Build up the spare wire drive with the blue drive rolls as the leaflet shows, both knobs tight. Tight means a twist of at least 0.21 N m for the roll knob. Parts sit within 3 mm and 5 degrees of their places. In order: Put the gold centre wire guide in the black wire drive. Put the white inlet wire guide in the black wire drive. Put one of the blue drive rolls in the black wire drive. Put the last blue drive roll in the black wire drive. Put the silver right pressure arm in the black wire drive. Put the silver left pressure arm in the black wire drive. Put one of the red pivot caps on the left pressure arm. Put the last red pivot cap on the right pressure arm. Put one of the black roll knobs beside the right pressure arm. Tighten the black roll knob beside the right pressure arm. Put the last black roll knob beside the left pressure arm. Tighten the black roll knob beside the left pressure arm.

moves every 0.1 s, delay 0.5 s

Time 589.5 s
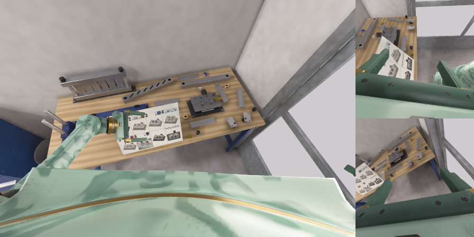C560 R657628277479554581596526508110e608580197 L460647324582551525515523404110e398599242

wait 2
L499500500503502502500
L497501501507506505500
L494501501511509509500
L491502502516512512500e492494505
L489502503520517515500e490493507
L486502504523521518500e489492509
L484502505526525520500e488490509
L480501507529529523500e486488510
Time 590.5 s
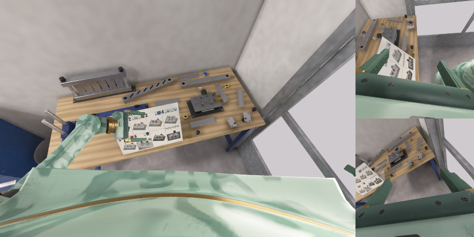C560 R657628277479554581596526508110e608580197 L459647324581554523507530405110e397598243

L476500508530532525500e485487510
L472498509531535527500e485486510
L469497511531539529500e485484510
L466495513530543532500e484483510
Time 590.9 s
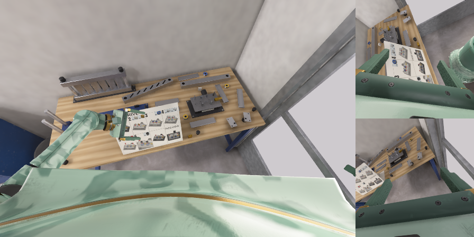C560 R657628277479554581596526508110e608580197 L453649325572566521472556422110e393594247

L464491515529545534500e484482510
L462488516527546535500e483480508
L461485516524547536500
L460482516521547538500
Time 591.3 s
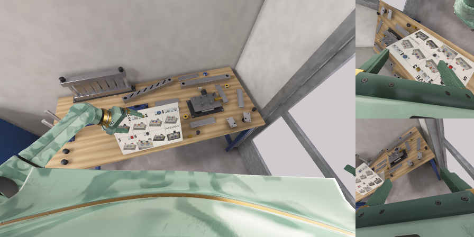C560 R657628277479554581596526508110e608580197 L442648329554581523421558480110e386588251

L461478517518547539500
L463476517515545539500
L464474516512542540500
L467472514509539540500
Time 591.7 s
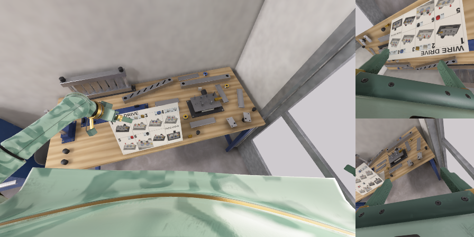C560 R657628277479554581596526508110e608580197 L426644336527591532417505556110e379580254

L470472513507536538500
L472472512505533536500
L476473510503529533500
L479474508502525531500
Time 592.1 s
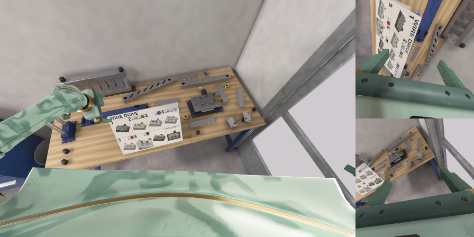C560 R657628277479554581596526508110e608580197 L409634343500589546486454588110e372570256

L483477506501521528500
L486480505500517524500
L489483504500513519500
L492488503500509514500
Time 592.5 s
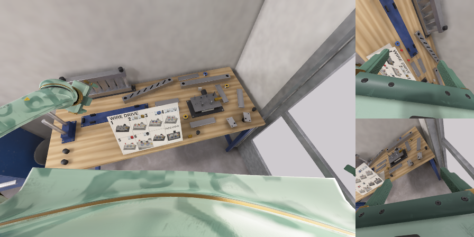C560 R657628277479554581596526508110e608580197 L396622349481578559557460571110e368561256

L495492502500506509500
L497496501500503505500
hold
hold
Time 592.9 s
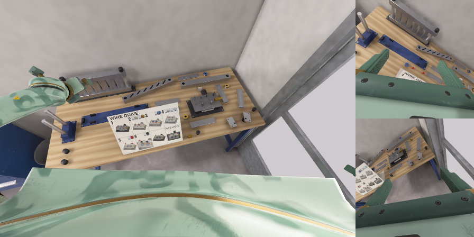C560 R657628277479554581596526508110e608580197 L389612351471568567587489549110e366556256

R493481509500497498500 L492485495501499500500
R486463519500493496500 L484471489502498500500
R480458524501491494500 L476469485502498501500
R477459527501490493500 L470473483502498501500
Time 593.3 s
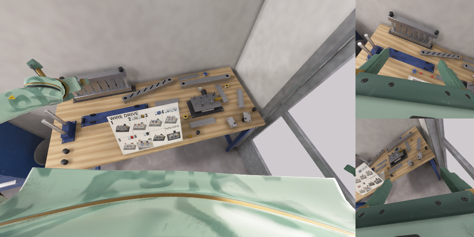C560 R657628277479554581596526508110e608580197 L387610352468564570591500542110e365555255

R476460531501488493500 L467475481503498501500
R476462533502488493500 L468480481503498501500
R475464534503488493500e514493513 L470490482503498501500
R474467534503487493500e515494517 L474500484502498501500
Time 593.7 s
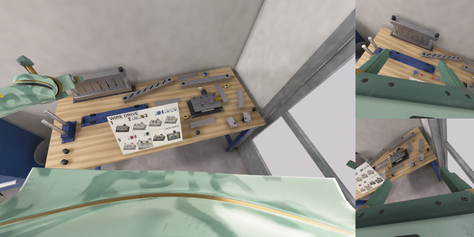C560 R653618282476555580597522514110e609576195 L382602349466563570590500543110e362546250

R474477532503487493500 L484503491501498501500
R477488529503489494500 L494502497
R487495518502494497500
R496498506
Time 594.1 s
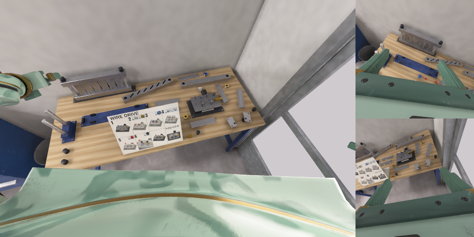C560 R643601296469557576595511531110e615572198 L368592341463559572589499546110e359527241

hold
R500499498500500500500
hold
hold
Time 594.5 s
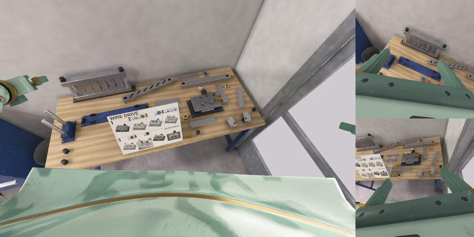C560 R632593309462558572588500547110e621570205 L363593337461557572588499548110e360524240

R500501500 L500501501
R500503500 L500503500
R500506500e501505500 L500506500e500504501
R501509500e501508500 L500509500e500508501
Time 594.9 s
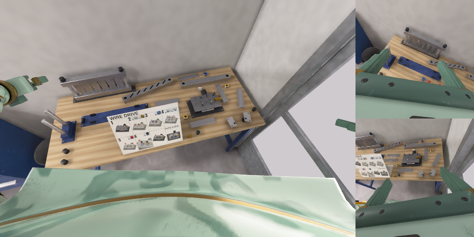C560 R632592309461558572588500547110e620570205 L362593337461557572588500548110e359524240

R501512500e501511499 L500512500e500512500
R500515500e501514499 L500514500e500514500
R499519500e501518499 L500518500e500517500
R500521500e501519499 L500521500e500520501
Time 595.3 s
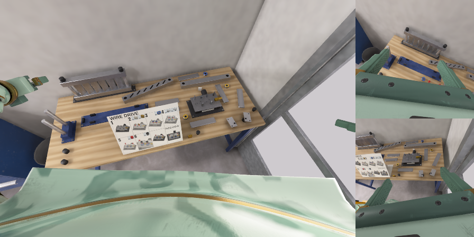C560 R632593309461558572588500547110e620570205 L362593337461558572588500548110e359525240

R500523499e500520499 L500524499e500522501
R500526499e499521500 L500526500e500524502
R500524500e500520500 L500523500e500522501
R500521500e501520500 L500521500e500520501
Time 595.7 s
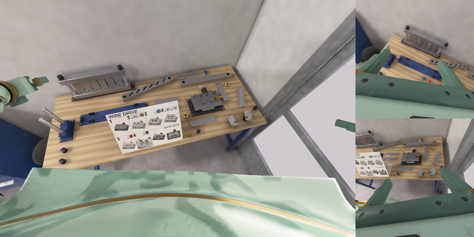C560 R632593309461558572588500547110e621570205 L362593337461557572588500548110e359525240

R500521500e500520500 L500521500e500521501
R500520500e500519500 L500520500e500520500
R500517500e501518500 L500517500e500517500
R500519499e501519499 L500519500e500518500
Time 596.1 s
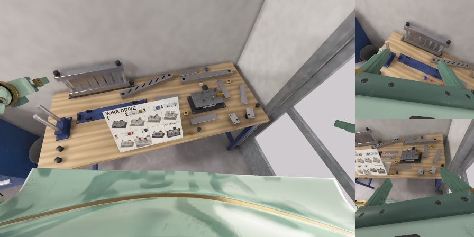C560 R632595309461557572588500547110e621570204 L363595337461558572588500548110e359526241

R500522499e500521500 L500522500e500521501
R500521500e500521500 L500522499e500521501
R500521501e500520500 L500521500e500520500
R500520500e500520500 L500520500e500519501
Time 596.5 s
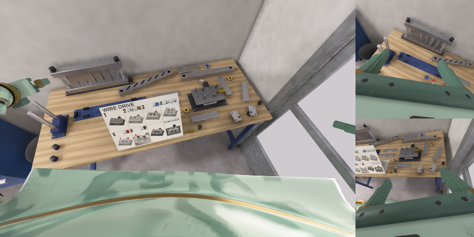C560 R632595309461558572588500547110e621569204 L362595337461557572588500548110e359525241

R500519500e500520500 L500519500e500518501
R500521500e500520500 L500521500e500519501
R500521500e500520500 L500521500e500520501
R500519500e500519500 L500520500e500518501
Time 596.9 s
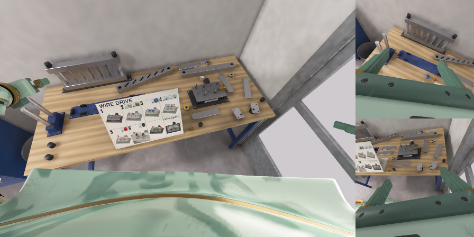C560 R632595308461558572588500547110e621569204 L363595336461557572588500548110e359525241

R500519500e500519500 L500519500e500517501
R500519500e500519500 L500519500e500518501
R500519499e500519500 L501520499e500518501
R500519499e500519500 L500519499e500517501
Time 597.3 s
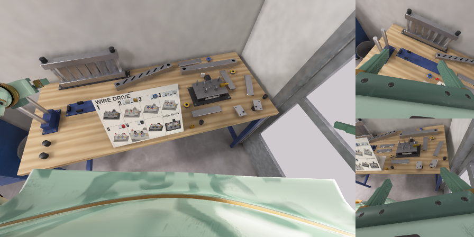C560 R632595308461558572588500547110e621569203 L362595336461558572588500548110e360524241

R500521500e500520500 L500521500e500518502
R500523500e500521501 L500522501e500520502
R500521500e500521501 L500521500e500518502
R500521500e499521501 L500521500e500518502
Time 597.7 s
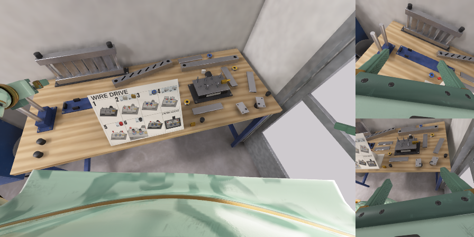C560 R632594307461558572588500547110e621568202 L362595335461557572588500548110e360523241

R500520500e499519501 L500520500e500517502
R500518500e500517500 L500518500e500515502
R500519500e500518500 L500519499e501516502
R500520500e499520501 L500520500e501517502
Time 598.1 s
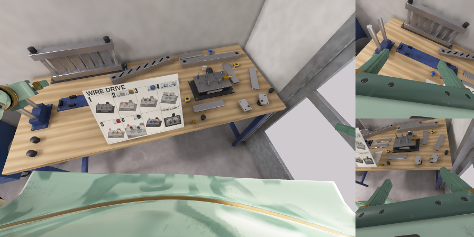C560 R632595306461558572588500547110e621568201 L363595334461557572588500548110e360522240

R500518500e499519501 L500518500e501515503
R500518500e500518500 L500518500e501514503
R500521499e499519500 L500521500e501517503
R500520500e499520501 L500521500e501517503
